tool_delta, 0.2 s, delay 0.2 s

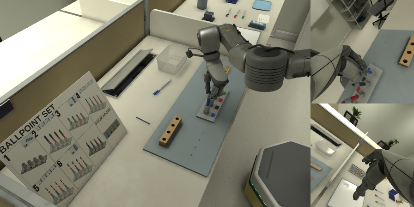R 478 447 1379, 0 100 0, -89 0 46, 104, tips 9 -10 133, 25 112 135, 7 113 135, -11 113 131. L 233 730 833, -8 99 13, -54 -15 83, 3, tips 17 -40 134, 26 -61 136, 7 -57 134, -11 -47 60. Base. Camera 865, 0 69 73, 100 -1 0

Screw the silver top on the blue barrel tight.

R500500500500500500500 L501499500500501501502t500501500i500499500m500499500r500500500 B500500500
